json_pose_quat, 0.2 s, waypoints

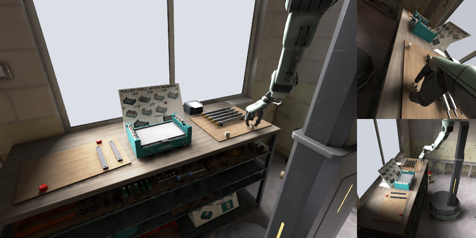R 491 -302 40, 0 0 -100, 39 92 0, 17, tips 19 31 149, 20 82 150, 8 52 90, -13 49 79. Base. Camera -350 574 633, 83 -34 -44, -38 -92 -1
{"arm": {"position": [0.491, -0.302, 0.040], "rotation": [0.000, 0.199, 0.980, 0.000], "gripper": 0.017, "thumb": [0.019, 0.031, 0.149], "index": [0.020, 0.082, 0.150], "middle": [0.008, 0.052, 0.090], "ring": [-0.013, 0.049, 0.079]}, "base": [0.000, 0.000, 0.000]}

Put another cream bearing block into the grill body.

{"arm": {"position": [0.491, -0.302, 0.039], "rotation": [0.001, 0.199, 0.980, 0.000], "index": [0.019, 0.082, 0.150], "ring": [-0.013, 0.049, 0.080]}}
